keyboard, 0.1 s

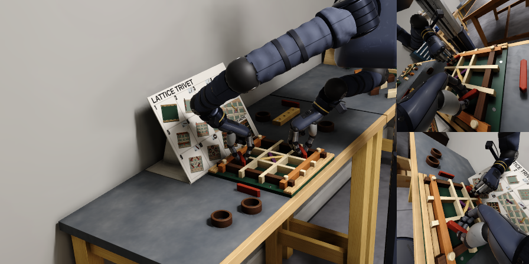R 292 814 1713, -4 100 1, -99 -4 -16, 7, tips 15 37 123, 23 59 125, 6 59 125, -10 43 56, -22 42 51. L 90 814 1683, 6 100 0, -99 6 -15, 7, tips 15 -36 124, 24 -58 125, 6 -58 125, -10 -43 56, -22 -42 51. Base. Camera 866, -2 39 92, 100 6 0

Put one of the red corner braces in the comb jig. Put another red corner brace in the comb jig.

R> d1 f2 x7 L> a1 f2 x7
